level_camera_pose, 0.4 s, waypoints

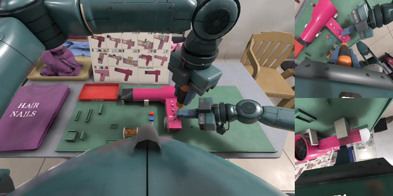R 124 415 250, -86 46 24, -27 0 -96, 0. L 102 278 226, 0 100 1, 55 0 -83, 29. Base. Head 0 52. Camera 508, 0 78 62, 100 0 0
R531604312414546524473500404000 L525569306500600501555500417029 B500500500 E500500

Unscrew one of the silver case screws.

R531605312415547523474500404000 L526570306500600501600500495000 B499500500
